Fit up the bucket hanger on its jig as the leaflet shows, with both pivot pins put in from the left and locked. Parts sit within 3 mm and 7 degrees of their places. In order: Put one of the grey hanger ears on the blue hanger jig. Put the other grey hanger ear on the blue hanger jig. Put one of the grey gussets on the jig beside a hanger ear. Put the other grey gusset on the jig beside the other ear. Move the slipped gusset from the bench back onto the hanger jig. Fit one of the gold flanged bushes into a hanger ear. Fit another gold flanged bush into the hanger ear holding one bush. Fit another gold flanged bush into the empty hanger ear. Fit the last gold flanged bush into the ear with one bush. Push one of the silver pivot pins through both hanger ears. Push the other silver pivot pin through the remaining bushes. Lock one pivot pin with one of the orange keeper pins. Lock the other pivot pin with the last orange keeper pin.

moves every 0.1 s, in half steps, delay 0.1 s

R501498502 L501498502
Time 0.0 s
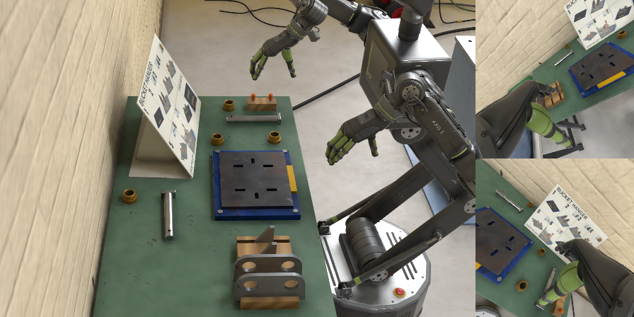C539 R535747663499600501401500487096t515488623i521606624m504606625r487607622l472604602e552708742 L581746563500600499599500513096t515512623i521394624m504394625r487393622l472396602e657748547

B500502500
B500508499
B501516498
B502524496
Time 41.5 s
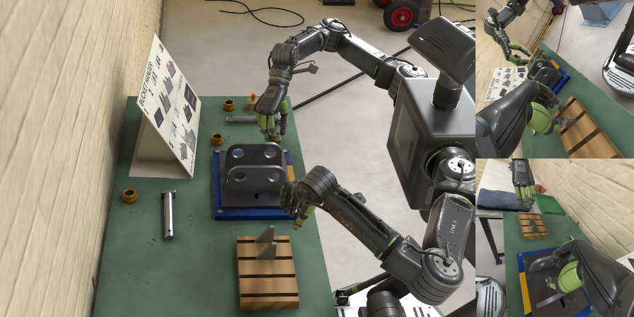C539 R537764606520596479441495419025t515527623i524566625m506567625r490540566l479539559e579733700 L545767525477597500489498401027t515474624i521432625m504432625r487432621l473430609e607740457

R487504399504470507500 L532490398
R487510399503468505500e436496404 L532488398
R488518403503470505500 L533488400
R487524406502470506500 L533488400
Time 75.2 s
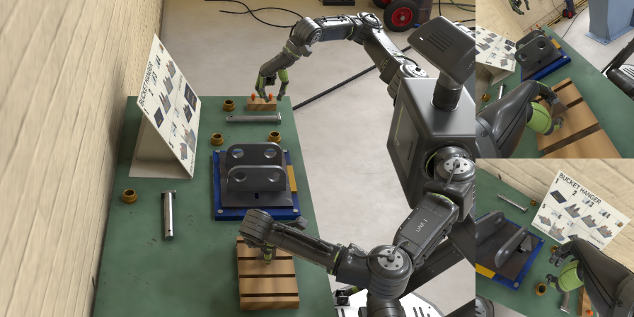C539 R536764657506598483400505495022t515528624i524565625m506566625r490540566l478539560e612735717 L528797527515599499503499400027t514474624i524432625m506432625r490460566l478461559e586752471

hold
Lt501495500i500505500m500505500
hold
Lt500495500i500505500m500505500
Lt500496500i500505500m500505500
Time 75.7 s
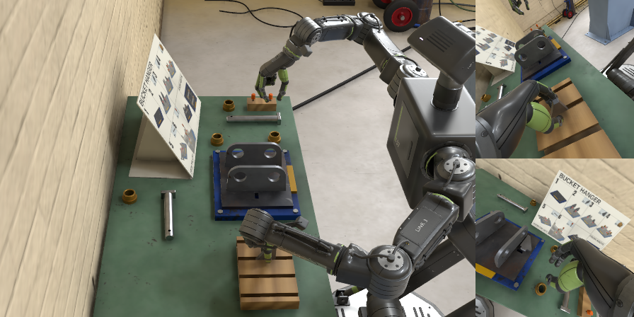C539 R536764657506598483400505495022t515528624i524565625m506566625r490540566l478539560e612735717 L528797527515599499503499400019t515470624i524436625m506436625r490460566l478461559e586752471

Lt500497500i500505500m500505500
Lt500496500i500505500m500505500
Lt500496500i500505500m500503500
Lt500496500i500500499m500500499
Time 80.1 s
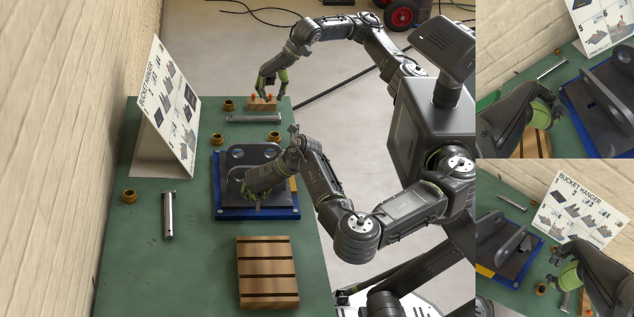C539 R536764657506598483400505495022t515528624i524565625m506566625r490540566l478539560e612734717 L523785568500599515600500502005t515463624i524443626m506442625r490458556l478458551e571742486

hold
hold
L502496499
hold
hold
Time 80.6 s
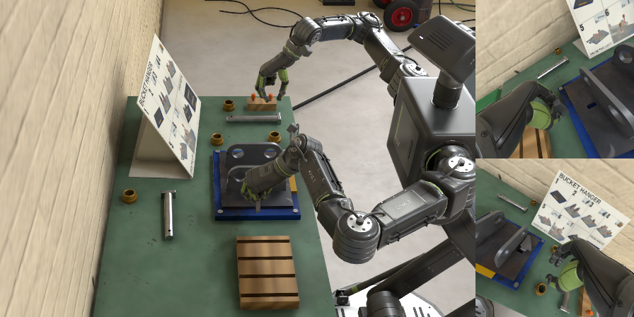C539 R536764657506598483400505495022t515528624i524565625m506566625r490540566l478539560e612734717 L523785568500599515600499503005t515463624i524443626m506442625r490458556l478458551e571742486

hold
L501500513e491496513
L502504529e482496528
R502498499 L503506546502500499500e477504538
L504510554e474506545
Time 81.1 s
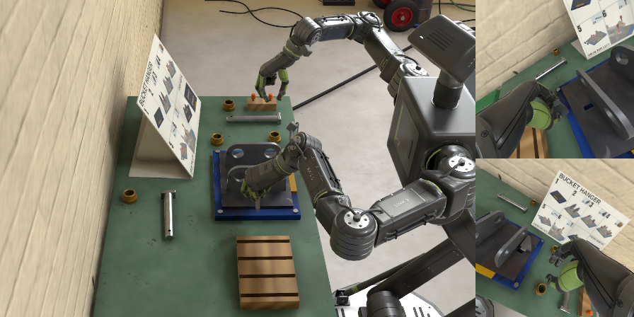C539 R536764657506598483400505495022t515528624i524565625m506566625r490540566l478539560e612734717 L523785571500599515600500503005t515463624i524443626m506442625r490458556l478458551e569742489

L504510557
L503510553
L502508537503500501500
L503508519i497512495r500499500
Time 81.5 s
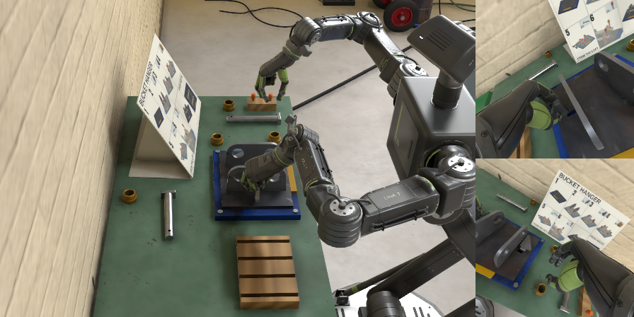C539 R536764657506598482400505495022t515528624i524565625m506566625r490540566l478539560e612734717 L523788583501599516600499503005t515463624i524443626m506442625r490458556l478458551e563744500

L502504506
hold
hold
hold
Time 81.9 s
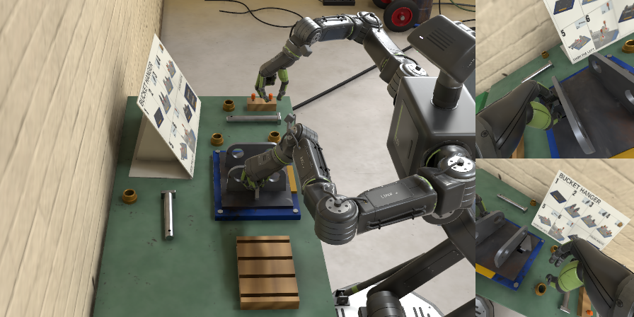C539 R536764657506598483400505495022t515528624i524565625m506566625r490540566l478539560e612734717 L523790586501599517600499503005t515463624i524444625m506442625r490457556l478458551e563745502

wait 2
L503496501500498500500
L501500502
L501504502
L502508499
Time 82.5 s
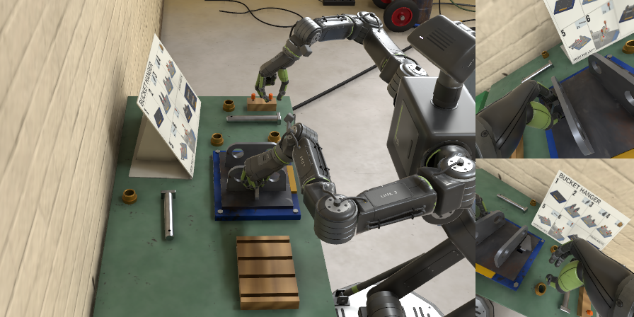C539 R536764657506598483400505495022t515528624i524565625m506566625r490540566l478539560e612734717 L523790587501599517600499504005t515463624i524444625m506442625r490457556l478458551e562745502

L503508498
L503508498
L503508498
L502506499
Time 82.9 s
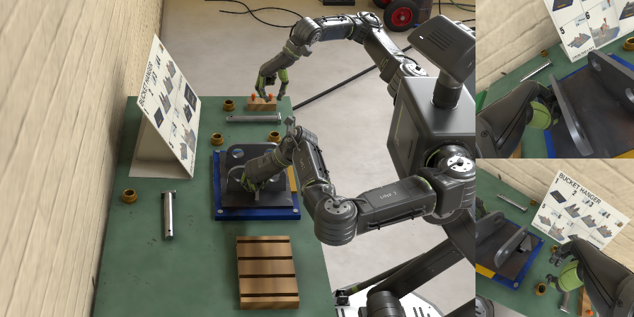C539 R536764657506598483400505495022t515528624i524565625m506566625r490540566l478539560e612734717 L523793587501599517600499504005t515463624i524444625m506443625r490457556l478458551e562746503

L502504499
hold
L502502496499500498500
hold
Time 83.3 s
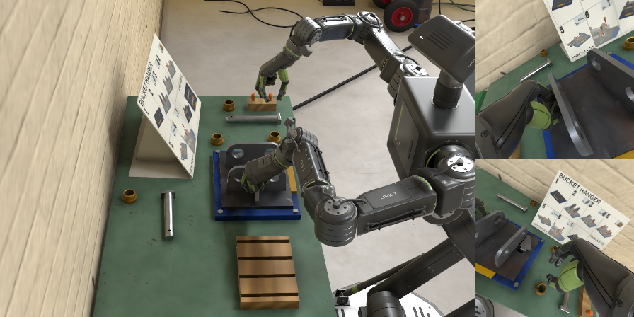C539 R536764657506598483400505495022t515528624i524565625m506566625r490540566l478539560e612734717 L524793587501599517600499504004t515463624i524444625m506443625r490457556l478458551e562747503

hold
L502496499
hold
hold
hold
